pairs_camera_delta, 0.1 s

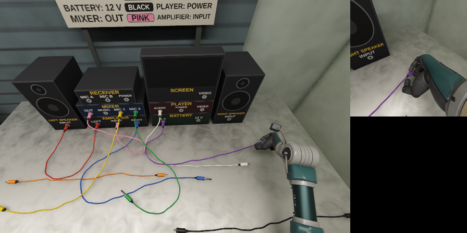R 372 116 705, -40 29 87, 74 -46 49, 13, tips 17 27 106, 17 66 108, 7 44 74, -10 40 66, -22 39 59. Base. Camera 651, 0 -67 -74

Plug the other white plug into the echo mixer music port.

position x=-9 y=-2 z=-15 rotation rx=-2.3 ry=+4.1 rz=+10.9 grip=+1 index index_x=+0 index_y=+0 index_z=+0 middle middle_x=+0 middle_y=+0 middle_z=+0 ring ring_x=+0 ring_y=+0 ring_z=+0 little little_x=+0 little_y=+0 little_z=+0 | base forward=+0 left=+0 turn_left=+0.0
